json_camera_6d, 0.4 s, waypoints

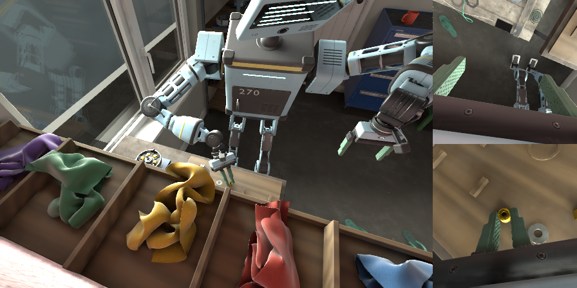R 60 171 954, 33 94 12, -89 35 -29, 17. L 482 33 705, 1 65 76, -98 -13 12, 110. Base. Camera 1685, -1 -65 -76
{"right": {"position": [0.060, 0.171, 0.954], "rotation": [0.316, 0.015, -0.949, -0.890, 0.353, -0.290], "gripper": 0.017}, "left": {"position": [0.482, 0.033, 0.705], "rotation": [-0.176, 0.753, -0.634, -0.984, -0.130, 0.119], "gripper": 0.110}, "base": [0.000, 0.000, 0.000]}

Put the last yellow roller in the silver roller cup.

{"right": {"position": [0.054, 0.157, 0.927], "rotation": [0.531, -0.058, -0.846, -0.790, 0.327, -0.519], "gripper": 0.014}, "left": {"position": [0.481, 0.033, 0.705], "rotation": [-0.176, 0.753, -0.634, -0.984, -0.130, 0.119], "gripper": 0.110}, "base": [0.000, 0.000, 0.000]}
